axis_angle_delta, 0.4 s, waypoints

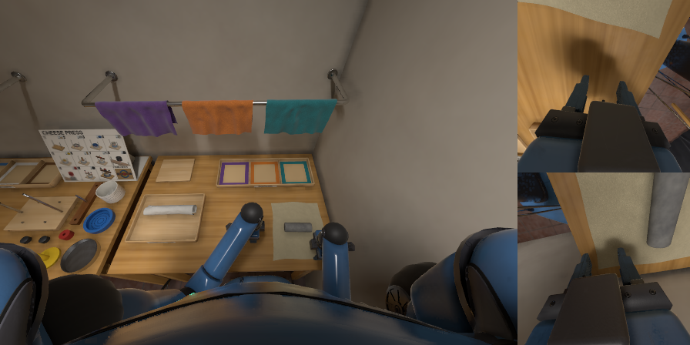R 268 -251 67, 0 0 -100, 100 -3 0, 50. L 342 14 79, 0 0 -100, -100 2 0, 53. Base. Camera 104 -2 857, 59 -2 -80, -3 -100 0

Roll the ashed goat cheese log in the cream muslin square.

right position: 0.6 -0.2 -1.4; rotation: -0.26 0.14 0.95 0.4
left position: -3.3 -7.8 -2.0; rotation: -0.12 0.12 0.99 1.3; gripper: 6.3
base: 0.0 0.0 0.0
